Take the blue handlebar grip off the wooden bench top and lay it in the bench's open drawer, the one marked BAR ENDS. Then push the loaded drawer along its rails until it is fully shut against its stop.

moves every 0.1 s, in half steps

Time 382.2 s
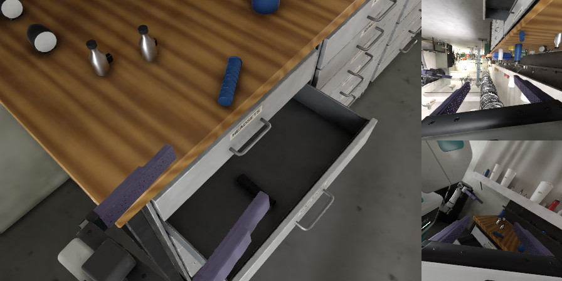C557 R611581303402507518514463592128e702647281 L498597296560507580421520558128e463667231

L500500500500500500493
L503506514506508511500
L509516534515520528486
L511522549520528541500
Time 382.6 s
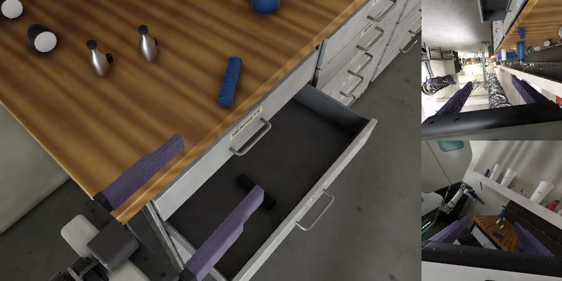C557 R611581303402507518514463592128e702647281 L499600301567510574426504567114e462666233

L511526553523532547492
L512526555524532548500
L512528555526532547493
L509528554526532547500
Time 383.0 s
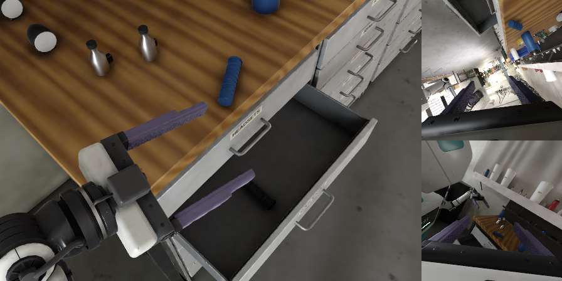C557 R611581303402507518514463592128e702647281 L502606313578525558451466580099e458656237

L509528554526532547493
L507526551523530542500
L505524545520524537500e486432517
L502522540519522535493e500456541
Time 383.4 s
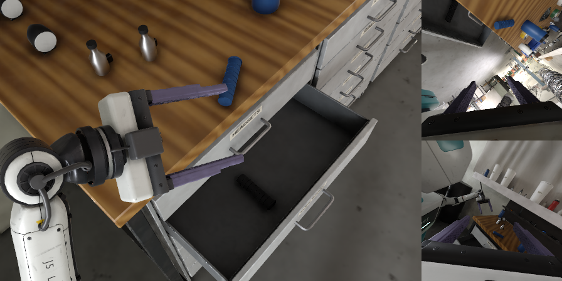C557 R611581303402507518514463592128e702647281 L503612324579542546484443580085e453639240

L502524545520524537500e518484579
L506526552523528542492
L508530555523530547500
L506530556523530547493e532470574
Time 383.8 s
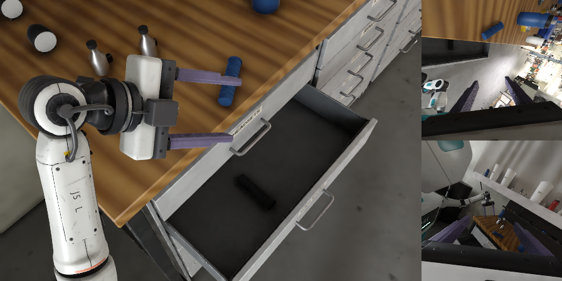C557 R611581303402507518514463592128e702647280 L504618335572559536523431568070e459635259

L502530558525532546500e524458551
L500532557526532547500e519454539
L500532557526530547500e520458537
L501532559526530547500e527470540
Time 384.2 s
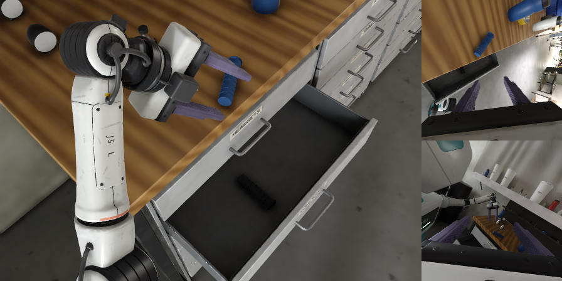C557 R611581303402507518514463592128e702647280 L504625348556576533562435544070e464626270

Re502500499 L500532562526532547500e531478540
L500532562526532547500
L499532560526532547500
L499532560526532547500
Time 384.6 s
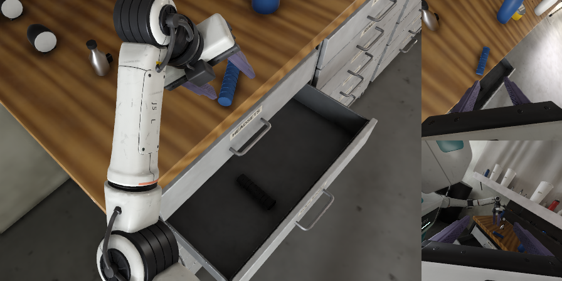C557 R611581303402507518514463592128e702647280 L504632361535586536590458514070e471622278

L497532561526532547500
L500532562526532547500
L501532559525532546500
L499530556524530544500
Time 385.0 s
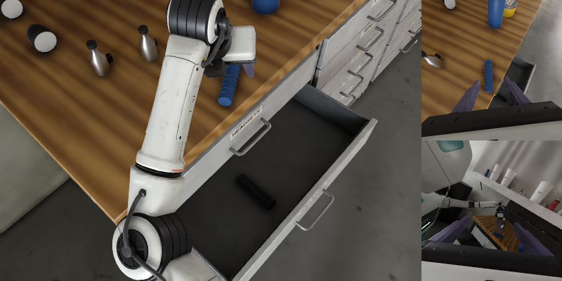C557 R611581303402507518514463592128e702647280 L504639375514587547599493485070e476621283

L500520537518520529500
L502508515509508511500
hold
hold
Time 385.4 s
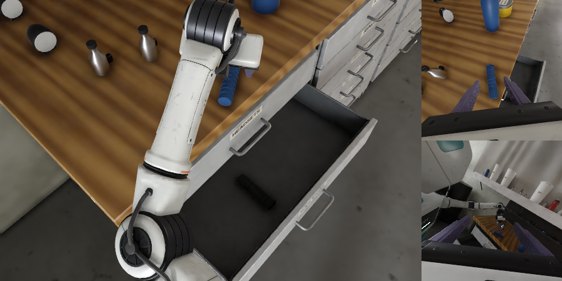C557 R611581303402507518514463592128e702647280 L504641378508586551598503478070e476623283

L498520505
L495542512
L496554514
L501550513
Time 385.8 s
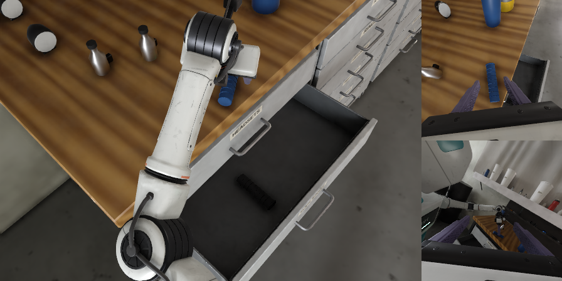C557 R611581303402507518514463592128e702647280 L503650380509586551598503478070e476626283

L501540511
L502528508
L502514504
L500504500
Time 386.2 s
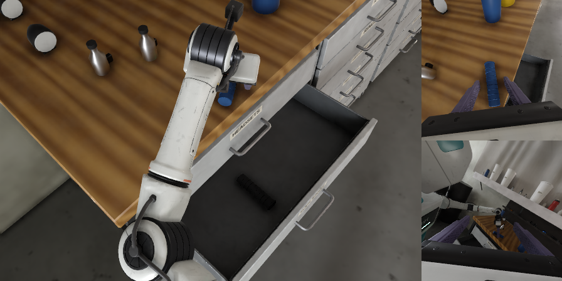C557 R611581303402507518514463592128e702647280 L503655382509586551598503479070e476629283

hold
L500500500500500500460
L500500500500500500460
L500498500500500500460
hold
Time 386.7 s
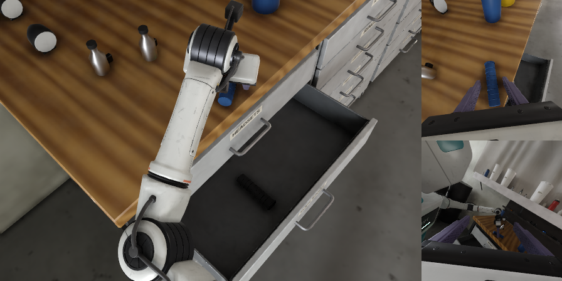C557 R611581303402507518514463592128e702647280 L503655382509586551598503479053e476629283

L500500500500500500465
hold
hold
hold
L501476490
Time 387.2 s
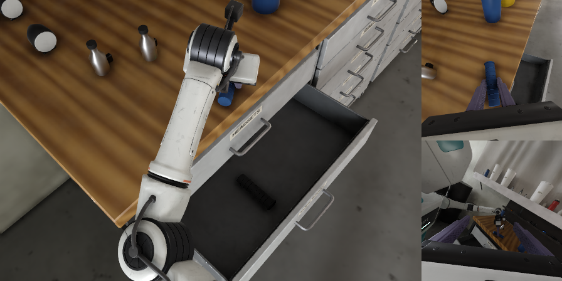C557 R611581303402507518514463592128e702647280 L503655382509586551598503479031e476629283

L505452477500498500500
L510436456500488500500
L514438435499476498500
L521456418499468498500
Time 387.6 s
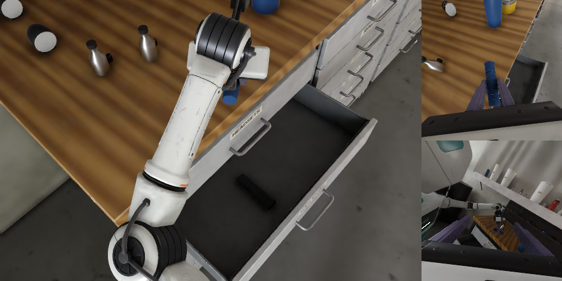C557 R611581303402507518514463592128e702647280 L505643372504585552599503488031e473625280

L527480408499464498500
L530496401499464498500
L528510402497464499500e480478477
L522532408497464499500e477468471
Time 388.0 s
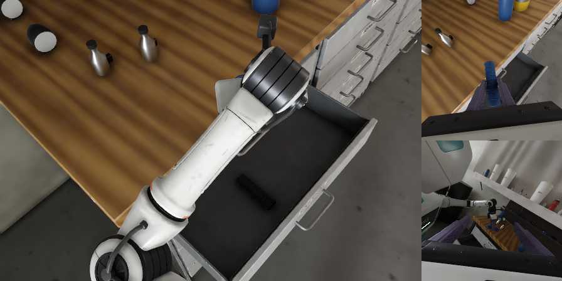C557 R611581303402507518514463592128e702647280 L512641351490585552599502516031e468622275

L515554416496464497500e482480476
L505578435498464496500
L496594459498464496500
L488604475496464497500
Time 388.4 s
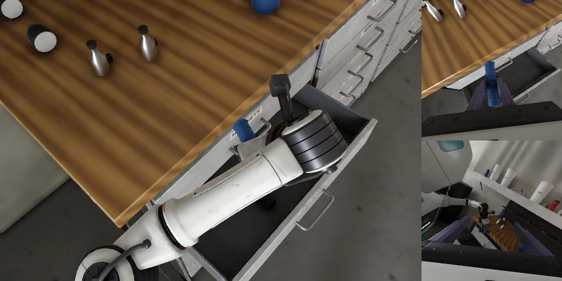C557 R611581303402507518514463592128e702647280 L513657337477585547591501542031e465623272

L484604484499464498500
L484604488500464500500
L484604488500466500500
L487604489500478500500
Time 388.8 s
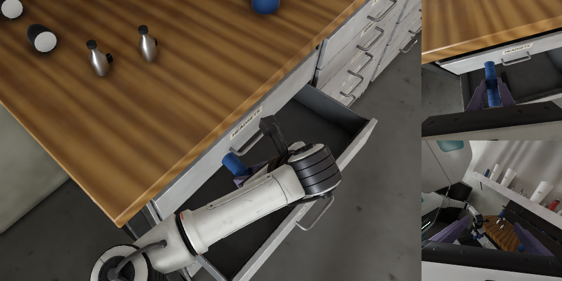C557 R611581303402507518514463592128e702647280 L509680334466586539575501566031e467632273

L488602491501492497500
L486602492
L487604493500500500500
L490602499
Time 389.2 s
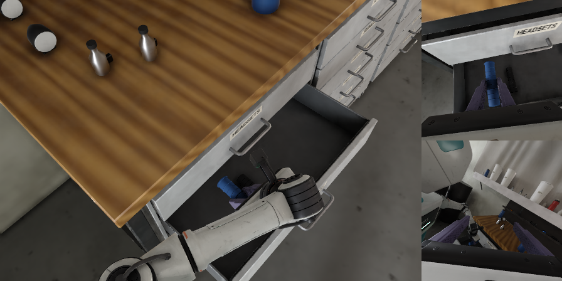C557 R611581303402507518514463592128e702647280 L506704332464586537573500569031e466641269

L495600503
L495588503
L496568505
L499536503
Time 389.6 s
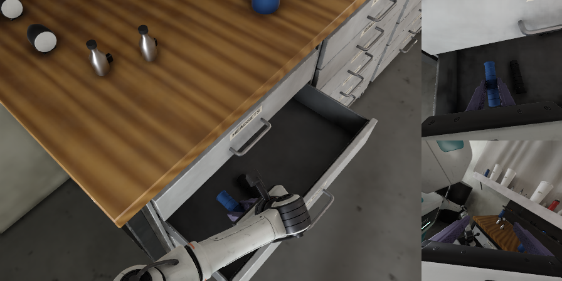C557 R611581303402507518514463592128e702647280 L505723333464586537573500569031e468648268

L500510500
hold
hold
L497518504
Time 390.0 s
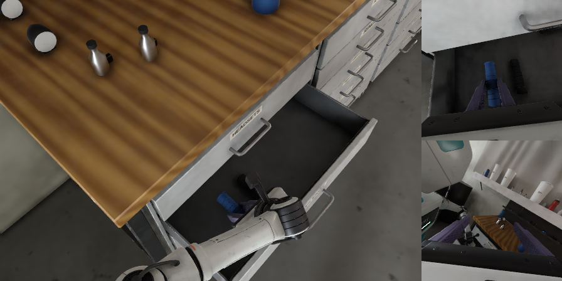C557 R611581303402507518514463592128e702647280 L505725333465586537573500569031e468649268

L497538506
L498544505
L499536503
L498526501
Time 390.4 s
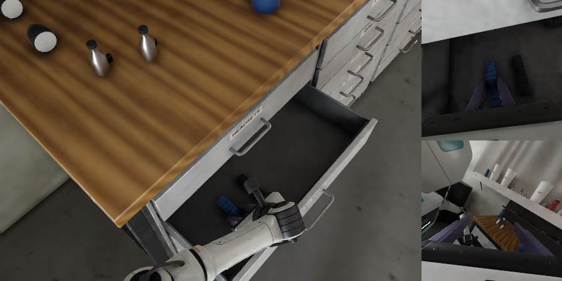C557 R611581303402507518514463592128e702647280 L504734334464586537573500569031e469652269

L500518500500500500524
L500510500
hold
hold
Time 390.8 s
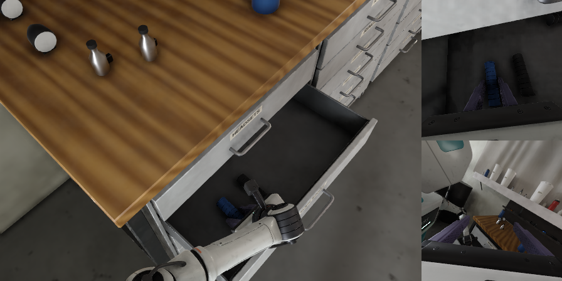C557 R611581303402507518514463592128e702647280 L504736334464586537573500569047e470653269

hold
hold
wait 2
L508480493
L517458486
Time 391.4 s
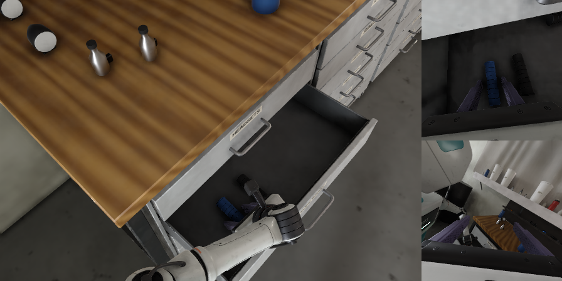C557 R611581303402507518514463592128e702647280 L505734333465586537573500569055e470653269

L524438478
L530426472500500500460
L533418468500502500460
L535418469497506499460
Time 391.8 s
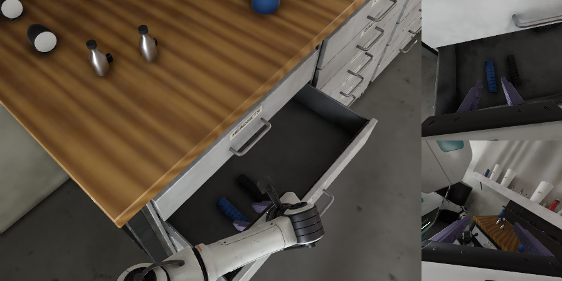C557 R611581303402507518514463592128e702647280 L512718327465586538573500568055e468648269

L546426468497510499500
L559438463497512499500
L572456460497514499464e531490540
L582474462497514499500e544480556
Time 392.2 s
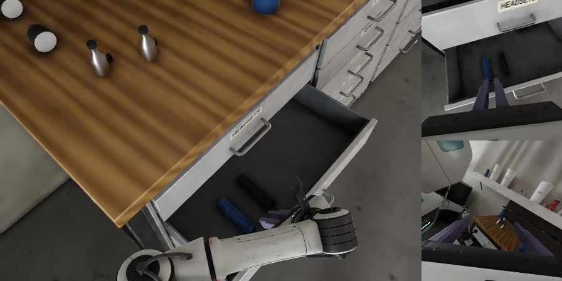C557 R611581303402507518514463592128e702647280 L525704319470587540579500561015e472645275

L587496463497514499500e556474565
L582516466496514497500e560474558
L550550484496514497500e536498528
L519576501496514497500
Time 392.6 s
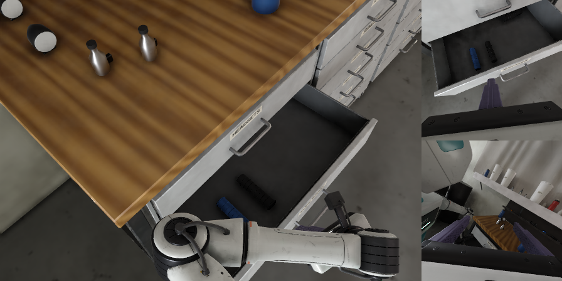C557 R611581303402507518514463592128e702647280 L541708313475587541586500552000e483641286

L499578507
L491560509499504498500
L494534506
hold
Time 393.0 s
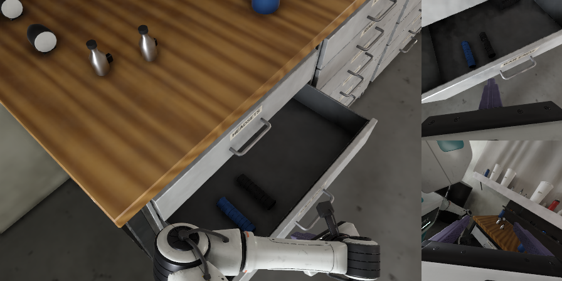C557 R611581303402507518514463592128e702647280 L540722315477588541588500548000e482646284

hold
hold
hold
L491500509
L480500518
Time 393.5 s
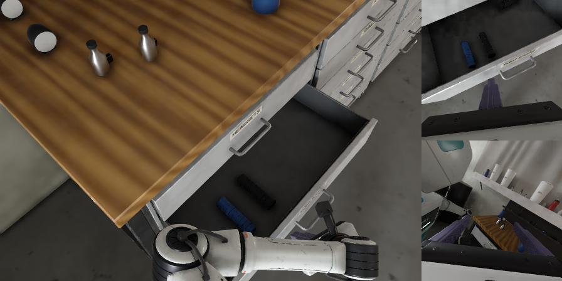C557 R611581303402507518514463592128e702647280 L539722315477588541588500548000e481646284

L470500528
L463500536503500501500
L448500551
L441500558505500504500
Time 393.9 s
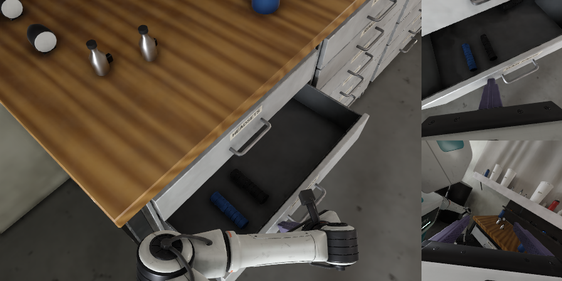C557 R611581303402507518514463592128e702647280 L531722323477588542588500548000e475643280

L435500561506500503500
L436498563506500503500
L434498562505500504500
L435498561505500504500
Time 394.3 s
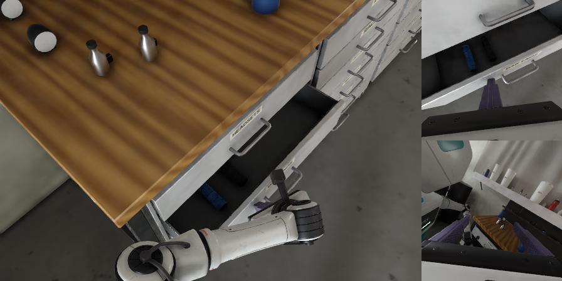C557 R611581303402507518514463592128e702647280 L517722336476586545588500547000e470640275

L437498560506498503500
L440500556506498503500
L447500550
L456500540504500503500
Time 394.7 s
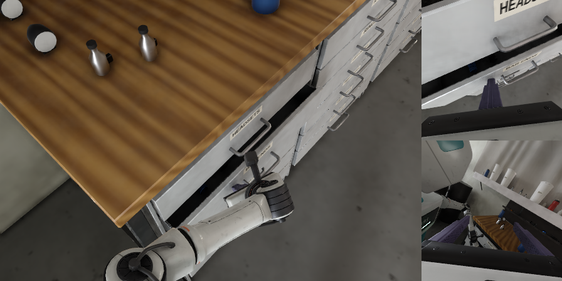C557 R611581303402507518514463592128e702647280 L504722349474584548588500548000e467638272

L468500529
L478500521502500504500
L484500513
L488500511
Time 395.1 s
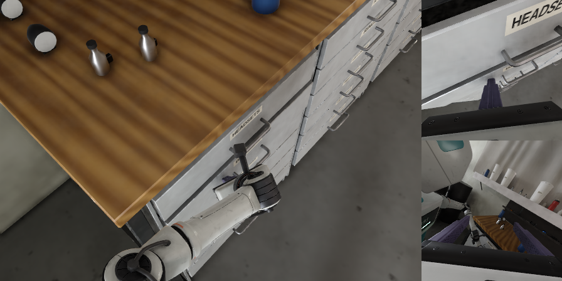C557 R611581303402507518514463592128e702647280 L499722354473583549588500548000e467638272

L489500509
L490500508
L490500508
L490500508
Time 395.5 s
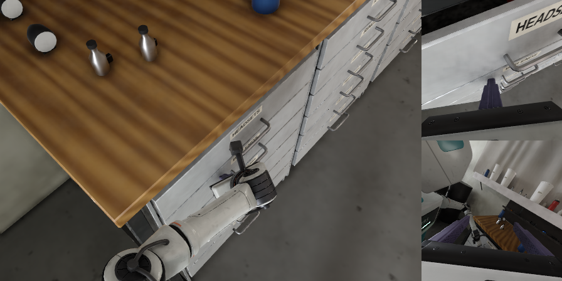C557 R611581303402507518514463592128e702647280 L497722355474583549588500547000e467638272

L490500508
hold
hold
L504490495
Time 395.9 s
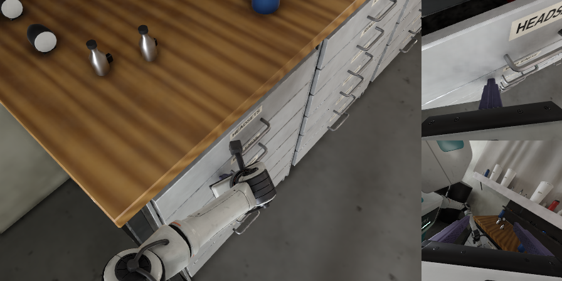C557 R611581303402507518514463592128e702647280 L497722355474583548588500548000e467638272

L521482479503498501540
L543474462502500499540
L550470454500500500540
L551470451498500501540e505488509
